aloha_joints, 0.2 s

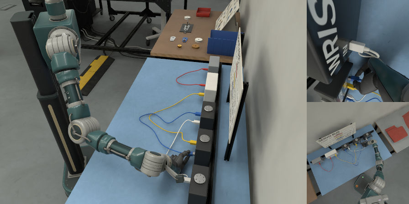R joints 6 41 33 63 78 -81 100, 502 -522 40, 81 58 -6, -3 -5 -100, 2, tips 14 34 123, 16 57 126, 7 45 62, -10 43 56, -22 42 50. Torso joints 707. Base. Camera 260 -1129 845, 13 77 -63, 98 -20 -3
[0.106, 0.709, 0.568, 1.102, 1.357, -1.412, 1.738, 0.02, 0.014, 0.034, 0.123, 0.016, 0.057, 0.126, 0.007, 0.045, 0.062, -0.010, 0.043, 0.056, -0.022, 0.042, 0.050, 0.707, 0.000, 0.000, 0.000]

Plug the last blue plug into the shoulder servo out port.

[0.114, 0.711, 0.563, 1.098, 1.356, -1.412, 1.741, 0.00, 0.020, 0.054, 0.115, 0.020, 0.035, 0.116, 0.007, 0.045, 0.063, -0.010, 0.043, 0.057, -0.022, 0.042, 0.051, 0.707, 0.000, 0.000, 0.001]
